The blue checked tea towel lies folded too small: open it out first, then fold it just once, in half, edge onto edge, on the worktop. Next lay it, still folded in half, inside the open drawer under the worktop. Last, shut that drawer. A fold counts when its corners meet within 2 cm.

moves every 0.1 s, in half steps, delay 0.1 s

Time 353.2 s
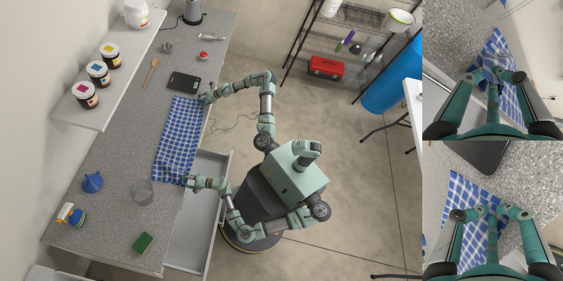C559 R518854537436574518572567481016t500484647i514508647m486508647e608765511 L494852391410536525466407510000t500507648i502497646m493497649e577830312

Ri501502500
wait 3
Ri501502501
L502496500
hold
Rm499502500
L502496500
hold
hold
L507500496502500501500
L511504493503500503500
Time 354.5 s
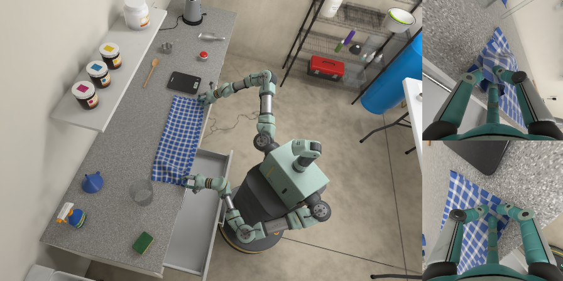C559 R517854537436574518572567481016t500484647i514508646m486508646e608765511 L494853391410536525465407510000t500507648i502497646m493497649e577830312

Ri500501501m500502501 L512506491502500508500
L512504491502500510500
hold
hold
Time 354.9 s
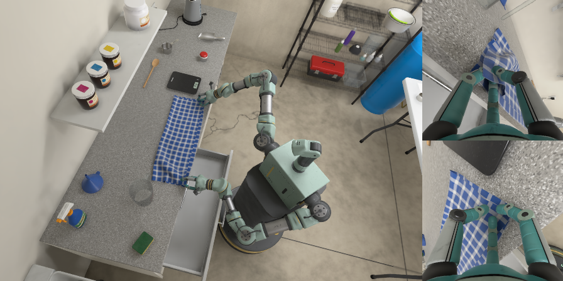C559 R517854537436574518572567481016t500484647i514508647m486508647e608765511 L495854390409533525469406509000t500507648i502497646m493497649e579833311

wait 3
L502496500t500470479i470519471m537520466
Ri501502500 Lt500481487i481513483m526513479
L502494500500500502500t500498495i500502496m506502493
L502492500501500504500t500508499i511496501m494495498
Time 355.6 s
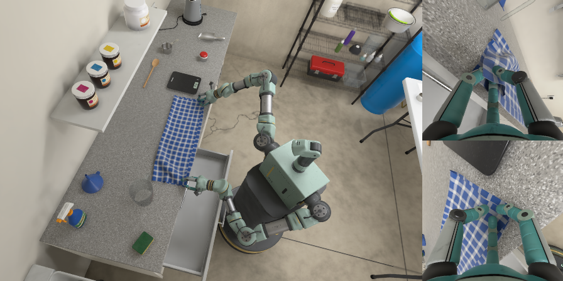C559 R517854537436574518572567481016t500484647i514508647m486508647e608765511 L496854389408531525470405508000t500508648i502497646m492497648e579834310

L504492499501500506500t500508499i513495501m494495498
L508494498502500508500t500507500i513495502m494495500
R502492500 L516496496502500508500t500503500i506497501m497498500
R502486500 L525498494502500508500t500500501i501499501m499500501
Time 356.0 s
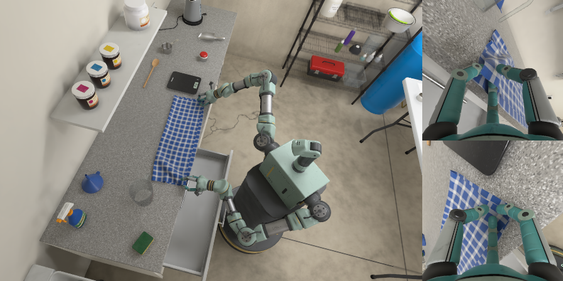C559 R517854537436574518572567481016t500484647i514508646m486508647e608765511 L496853389408528526473404508017t500517646i514492646m486492646e580835310

R500482500 L533496492501500506500t500499500
R498478500i500499500m500499500 L537496491501500506500
R492478500 L539494491
R490478500 L539492493500500500500
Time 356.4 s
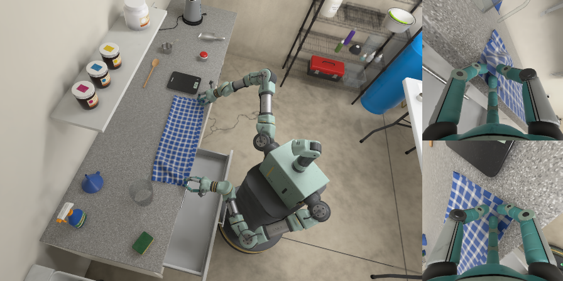C559 R517852538436574518572567481017t500484647i514509647m486509647e606761510 L501853388407525526476403507017t500516646i514492647m486492647e582838308

R490484500 L533478499498500492500
L520466506496500484500
L494458520494500475500
L470460530491502469500
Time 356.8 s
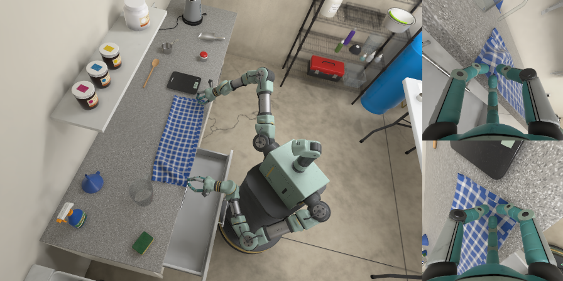C559 R515850538436574518572567481016t500484647i514508647m486508647e601757508 L505850388408529526472404508016t500516646i514492647m486492647e583838306

R504498499 L451472538490504465500
L442482542490504465500
L440490543490504465500
L444494542491504469500
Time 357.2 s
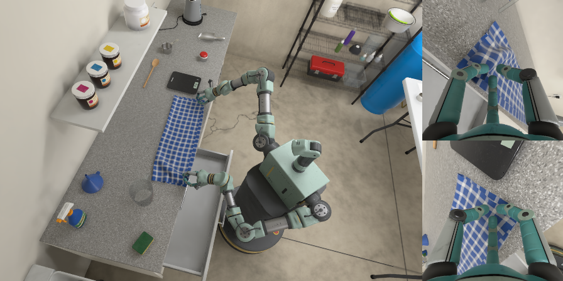C559 R515850538436574518572567481016t500484647i514508647m486508647e601757508 L497846394416548525454412514016t500516646i514492647m486492647e575825313

L462496530493502479500
L483496514497502488500
L497496503
hold
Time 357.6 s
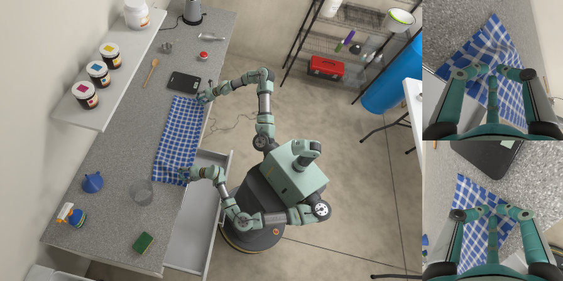C559 R515850538436574518572567481016t500484647i514508647m486508647e602757508 L491847399423559524444419518016t500516646i514492647m486492647e571815323

hold
hold
L512500489
L519506477
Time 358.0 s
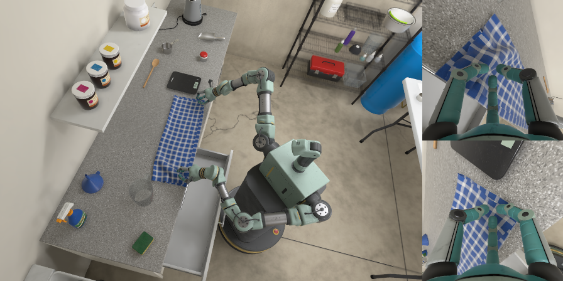C559 R515850538436574518572567481016t500484647i514508647m486508647e602757508 L491846399423559524444419518016t500516646i514492647m486492647e571815323

L520512471
L514516474
L506516482
L503518485
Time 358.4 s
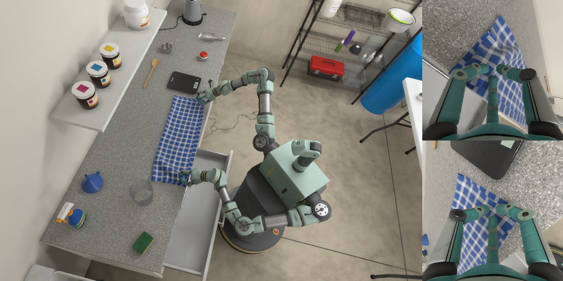C559 R515850538436574518572567481016t500484647i514508647m486508647e602757508 L493849395423559524444419518016t500516646i514492647m486492647e572817319

L501516485
L503516485
L503512485
L503510485
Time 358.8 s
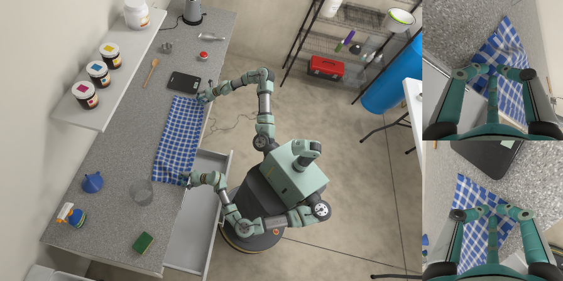C559 R515850538436574518572567481016t500484647i514508647m486508647e602757508 L493852393423559524444419518016t500516646i514492647m486492647e572819317

L501504485
L499498488
L500488492
L500478500
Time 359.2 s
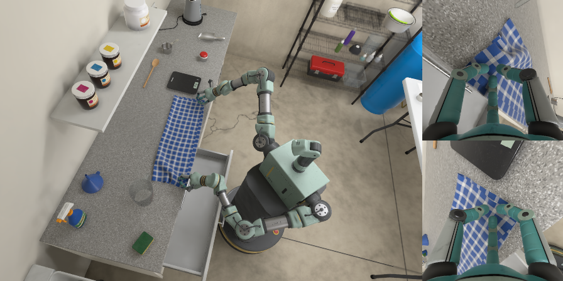C559 R515850538436574518572567481016t500484647i514508647m486508647e602757508 L493853390423559524444419518016t500516646i514492647m486492647e573820315

L499468513e494490518
L498464525e490484529
L495470540e490488544
L494478545
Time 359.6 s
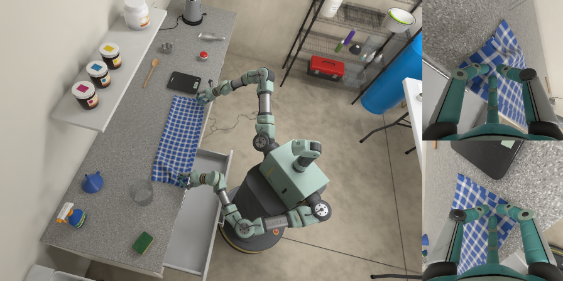C559 R515850538436574518572567481016t500484647i514508647m486508647e602757508 L492849393423559525444419518016t500516646i514492647m486492647e572818316

L496488536
hold
hold
L501496498
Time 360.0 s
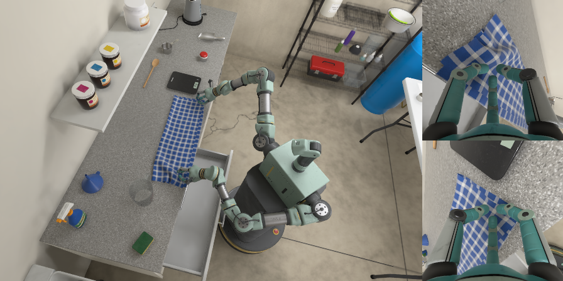C559 R515850538436574518572567481016t500484647i514508647m486508647e602757508 L491847398423559524444419518016t500516646i514492647m486492647e571816322

hold
hold
hold
L501498485513500493500
L499500469527502485500
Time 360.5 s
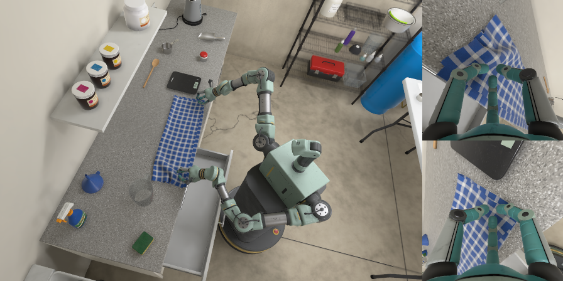C559 R515850538436574518572567481016t500484647i514508647m486508647e602757508 L491847398423559524444419518016t500516646i514492647m486492647e571816322

L497500453538502479500
L497500451542502478500
L497500451542502478500
L495500454542502478500
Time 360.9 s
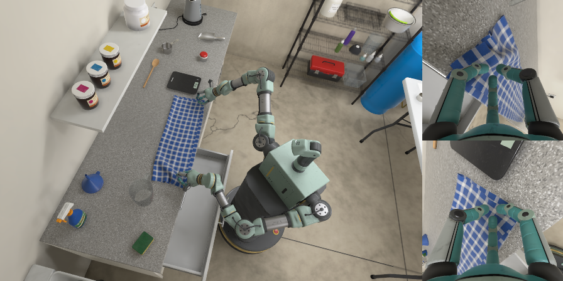C559 R515850538436574518572567481016t500484647i514508647m486508647e602757508 L490848393429561535436423505016t500516646i514492647m486492647e573818314

L496504458537502481500
L498508464531502484500
L502516473520502489500
L505520485
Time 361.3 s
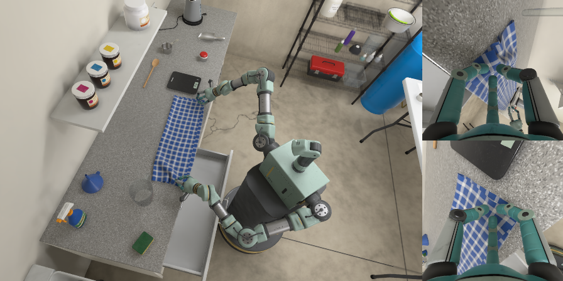C559 R515850538436574518572567481016t500484647i514508647m486508647e602757508 L489849386437560549427432489016t500516646i514492647m486492647e576821307

L504518493
L506516499
hold
hold
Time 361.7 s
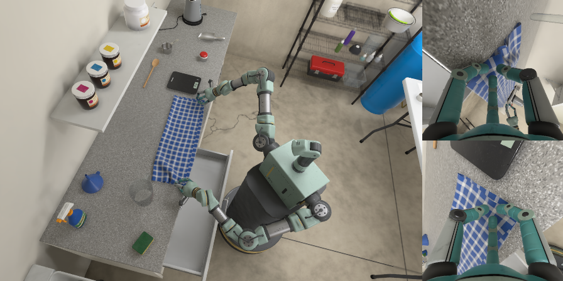C559 R515850538436574518572567481016t500484647i514508647m486508647e602757508 L489852384439559553426435487016t500516646i514492647m486492647e577823305

L507500503
L510500506
L514498509
L514498509i501497501
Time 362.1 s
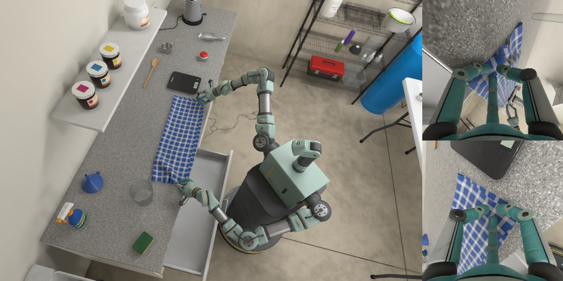C559 R515850538436574518572567481016t500484647i514508647m486508647e602757508 L490853384439559552426434487015t500516646i513494646m486492647e577824305

L514494509i501496501
L512490509i501495501
L509484512
L502478516i502496501
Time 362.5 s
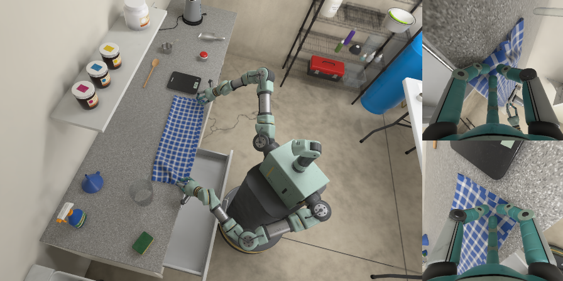C559 R515850538436574518572567481016t500484647i514508647m486508647e602757508 L492852386439559552426435487016t500516646i513493646m486492647e577824305

L494472526i501500500
L489472531i500502500
L492480527
hold
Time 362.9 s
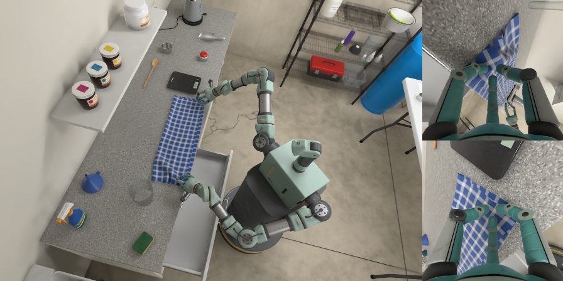C559 R515850538436574518572567481016t500484647i514508647m486508647e602757508 L491849389439559552426435487017t500516646i515490647m486492647e575822308

hold
hold
R502506500 L504504491
R500516500 L505514485
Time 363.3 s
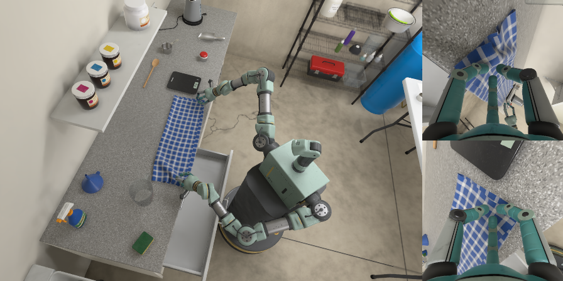C559 R515850538436574518572567481016t500484647i514508647m486508647e602757508 L490848391439559552426435487016t500516646i514492647m486492647e575821310

R500522500 L504520483
R500520498 L503520485
R501514498 L502516491
R501508498 L503514493
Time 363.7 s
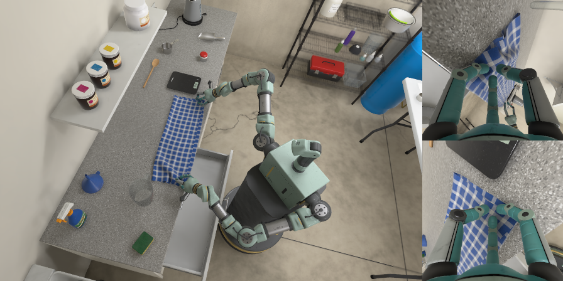C559 R515853538436574518572567481016t500484647i514508647m486508647e604762511 L490851389439559552426435487016t500516646i514492647m486492647e576823308

R504504499
R506502499 L506504499i501499500
R518500496 L510502498
R533500490m500501500 L518502498i504497501
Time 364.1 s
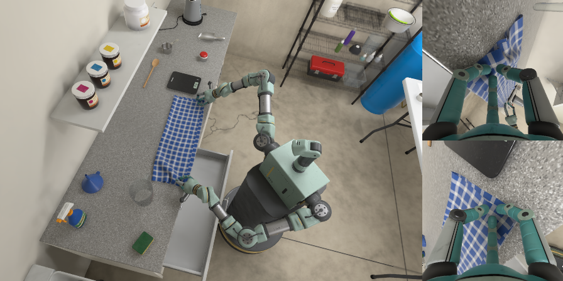C559 R515854538435574518572567481015t500484647i514508647m486507647e605764511 L490852389439559552426434487014t500516646i511495645m486492647e576824308

R547498489 L523500494i504496502
R553498488 L527500494i505495502
R551498488m499503500 L527500494i505493503
R550498486 L527500494i505493503
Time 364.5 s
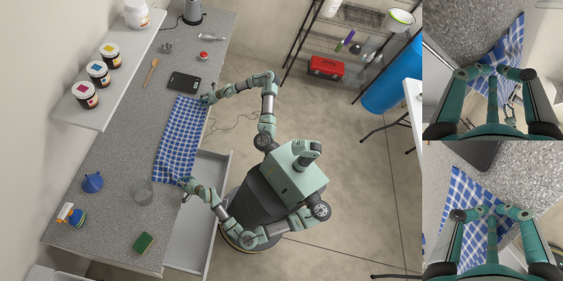C559 R522854536435574518572567481015t500484647i514507646m487507646e612766511 L493852388438559552426434487014t500516646i512495645m486492647e577824306

R548498487 L526500496i505493503
R546498487i500502501m499503501 L525502494i505493502
R535498490 Li505493502
Li505493502
